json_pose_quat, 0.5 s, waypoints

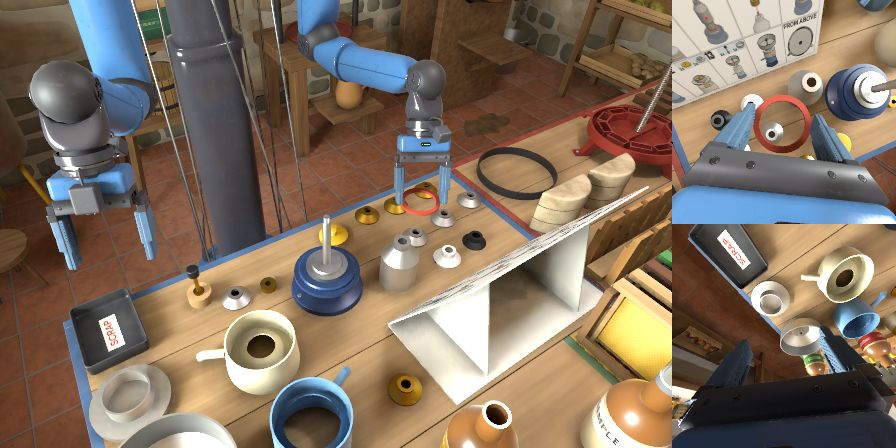R 433 -345 280, 32 -12 -94, 36 93 1, 94. L 464 209 161, 41 -24 -88, -51 -86 -1, 77. Base. Camera 987 -316 776, -61 38 -69, 52 85 1
{"right": {"position": [0.433, -0.345, 0.280], "rotation": [0.172, 0.181, 0.968, -0.029], "gripper": 0.094}, "left": {"position": [0.464, 0.209, 0.161], "rotation": [0.061, 0.934, -0.258, 0.238], "gripper": 0.077}, "base": [0.000, 0.000, 0.000]}

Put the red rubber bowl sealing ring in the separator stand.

{"right": {"position": [0.434, -0.345, 0.279]}, "left": {"position": [0.458, 0.037, 0.227], "rotation": [0.126, 0.832, -0.497, 0.213], "gripper": 0.067}}
